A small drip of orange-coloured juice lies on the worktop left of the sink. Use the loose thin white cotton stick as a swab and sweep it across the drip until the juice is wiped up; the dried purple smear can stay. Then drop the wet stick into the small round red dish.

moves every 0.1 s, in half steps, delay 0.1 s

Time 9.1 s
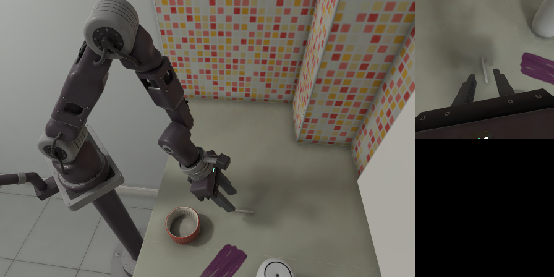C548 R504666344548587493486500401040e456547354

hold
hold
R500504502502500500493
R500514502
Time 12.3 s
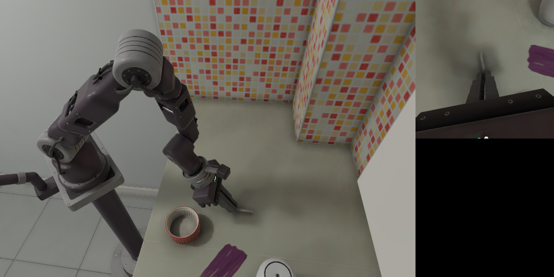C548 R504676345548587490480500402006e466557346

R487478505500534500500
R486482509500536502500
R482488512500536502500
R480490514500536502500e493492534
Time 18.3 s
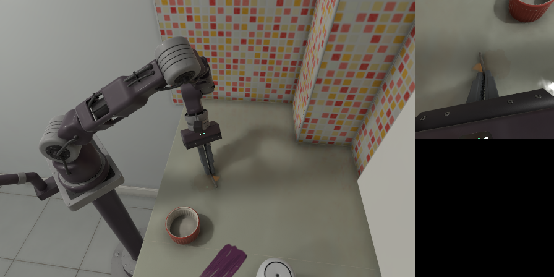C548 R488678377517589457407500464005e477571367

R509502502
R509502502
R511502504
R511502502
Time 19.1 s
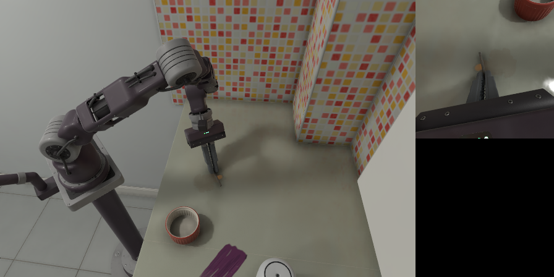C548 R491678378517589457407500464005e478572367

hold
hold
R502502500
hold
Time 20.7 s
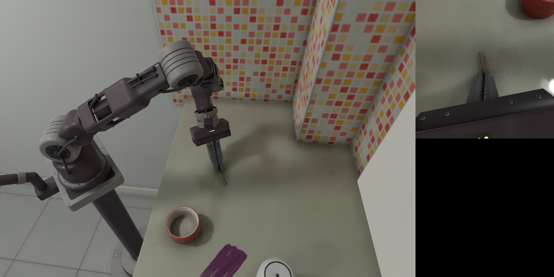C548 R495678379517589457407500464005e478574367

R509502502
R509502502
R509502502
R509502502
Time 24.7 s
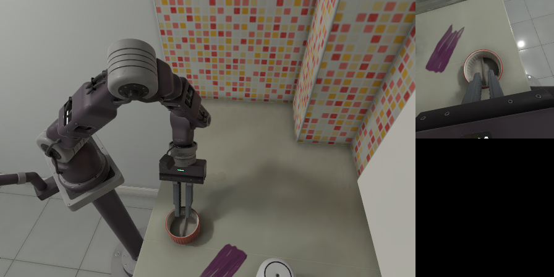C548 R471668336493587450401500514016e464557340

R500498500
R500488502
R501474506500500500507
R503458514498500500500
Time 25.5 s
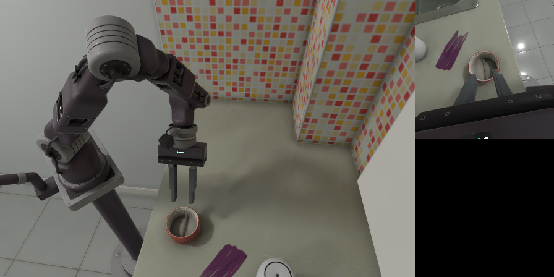C548 R471655342493585447401500514046e458551343

R506442548484500503540
R506456538488500502540
R503472524492500502531
R500486512
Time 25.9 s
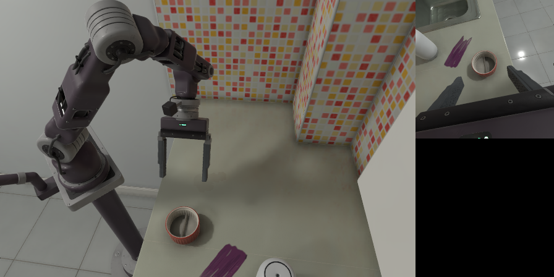C548 R473644351491580440401500514107e457548352

hold
hold
hold
hold
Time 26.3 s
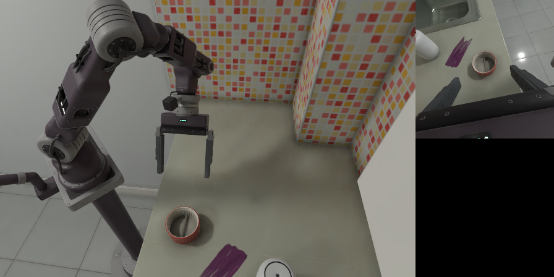C548 R473643351491579439401500514110e457548353

hold
hold
hold
hold
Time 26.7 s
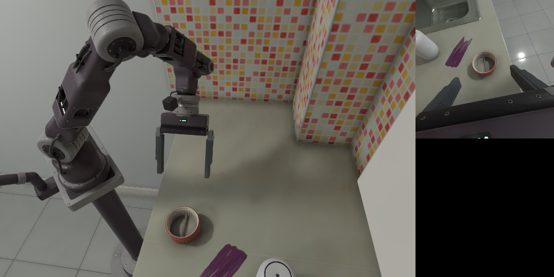C548 R473643351491579439401500514110e457548353

hold
hold
hold
hold
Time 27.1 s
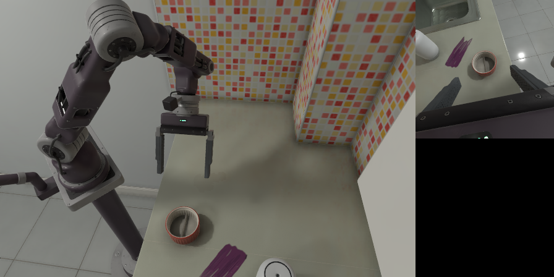C548 R473643351491579439401500514110e457548353

hold
hold
hold
hold
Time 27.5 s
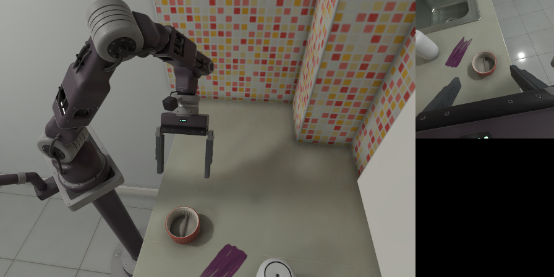C548 R473643351491579439401500514110e457548353

done
